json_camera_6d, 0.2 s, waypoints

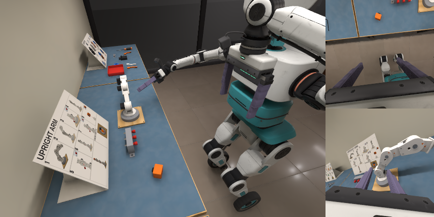R -138 -121 973, -75 61 -27, -31 4 95, 52. L 244 -23 524, 3 79 62, -29 -58 76, 128. Base. Camera 654, -3 -79 -62
{"right": {"position": [-0.138, -0.121, 0.973], "rotation": [-0.589, -0.793, -0.159, -0.310, 0.040, 0.950], "gripper": 0.052}, "left": {"position": [0.244, -0.023, 0.524], "rotation": [-0.956, 0.205, -0.210, -0.292, -0.582, 0.759], "gripper": 0.128}, "base": [0.000, 0.000, 0.000]}

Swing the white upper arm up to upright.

{"right": {"position": [-0.123, -0.089, 0.976], "rotation": [-0.700, -0.714, -0.022, -0.187, 0.154, 0.970], "gripper": 0.052}, "left": {"position": [0.244, -0.023, 0.524], "rotation": [-0.956, 0.206, -0.210, -0.292, -0.582, 0.759], "gripper": 0.128}, "base": [0.000, 0.000, 0.000]}
